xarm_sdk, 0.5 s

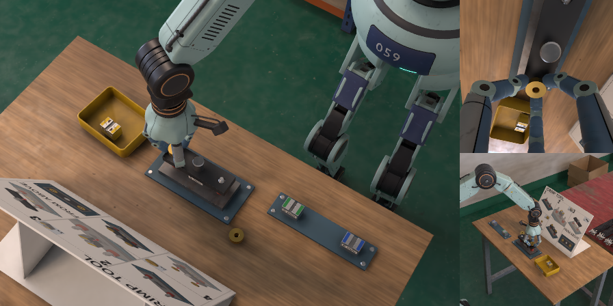R 507 -248 77, 0 0 -100, 97 -24 0, 23, tips 0 -20 146, 17 8 146, -17 10 146. Base. Camera 996 180 1191, -42 -26 -87, -54 84 1
arm.set_servo_cartesian([506.7, -248.2, 76.8, -180.0, -0.2, 76.1])
arm.set_gripper_position(136)
arm.move_thumb(0.0, -19.9, 146.0)
arm.move_index(16.9, 8.4, 146.0)
arm.move_middle(-16.7, 9.5, 146.3)
base.move(0.0, 0.0, 0.0)

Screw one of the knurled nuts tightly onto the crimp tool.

arm.set_servo_cartesian([506.6, -249.3, 78.8, -179.8, -0.1, 11.5])
arm.set_gripper_position(48)
arm.move_thumb(0.0, -10.6, 141.9)
arm.move_index(4.4, 4.5, 140.8)
arm.move_middle(-6.5, 1.9, 141.0)
